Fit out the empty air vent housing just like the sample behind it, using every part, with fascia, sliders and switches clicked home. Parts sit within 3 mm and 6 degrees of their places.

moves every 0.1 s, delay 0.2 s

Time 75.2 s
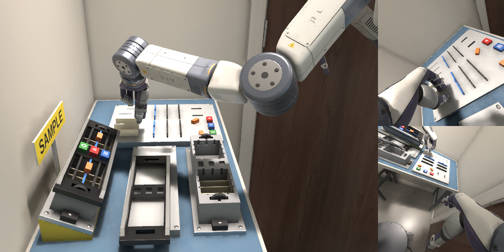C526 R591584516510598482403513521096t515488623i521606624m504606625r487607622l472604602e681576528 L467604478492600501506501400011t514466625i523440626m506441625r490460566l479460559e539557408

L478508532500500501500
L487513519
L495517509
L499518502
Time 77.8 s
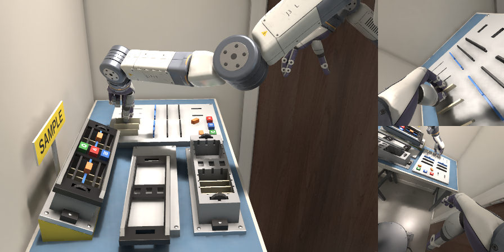C526 R591584516510598482403513521096t515488623i521606624m504606625r487607622l472604602e681576528 L456613494491600500506500400000t515459624i524446626m506446625r490459558l479460553e528554432

L503472497m500506497r499499499l500499499
L507474492
L512479487
L515487484r500499499e511506478
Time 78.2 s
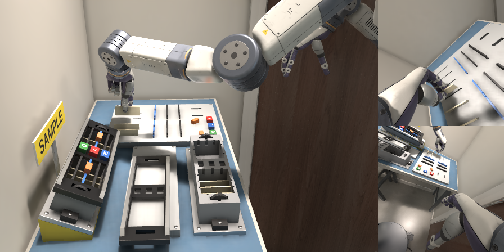C526 R591584516510598482403513521096t515488623i521606624m504606625r487607622l472604602e681576528 L456603493491600500506500400000t515459624i524446626m506446625r490459557l479459552e528553428

L513494486e510506483
hold
L502500499
hold
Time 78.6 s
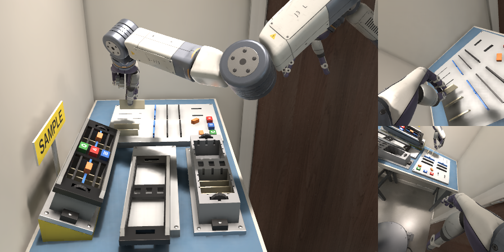C526 R591584516510598482403513521096t515488623i521606624m504606625r487607622l472604602e681576528 L461597488491600500506500400000t515459624i524446626m506446625r490458556l478458551e531554419

hold
L507500492501500500500
L515499483
L524499473
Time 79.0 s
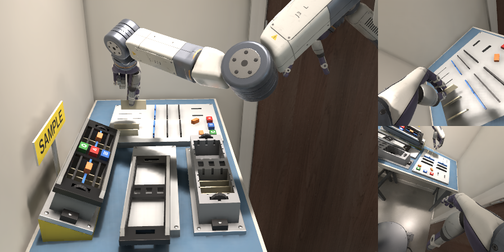C526 R591584516510598482403513521096t515488623i521606624m504606625r487607622l472604602e681576528 L462597488491600500506500400000t515459624i524446626m506446625r490458556l478458551e531554419

L530500468
L536500462501500500500
L539500459t502488496i497508497
L541499457501499500500
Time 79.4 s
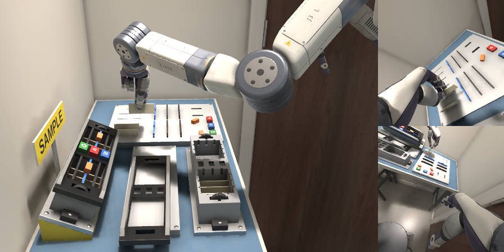C526 R591584516510598481403513521096t515488623i521606624m504606625r487607622l472604602e681576528 L470597478491600500506501400000t515459624i524446626m506446625r490458556l478458551e538556407

L541500457e546504464
L541500456e548502468
L540500457501500499500
L540500457
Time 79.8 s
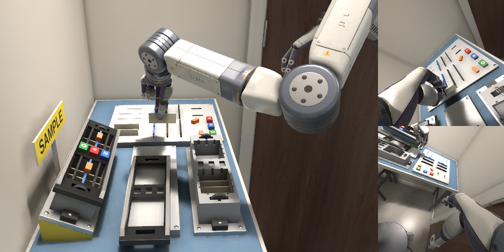C526 R591584516509598481403513521096t515488623i521606624m504606625r487607622l472604602e681576528 L486597462490599502507503400000t515460624i523447626m506446625r490458556l478458551e555558391

L540500457
L539500460500500500500
L534501464501500500500
L525508474
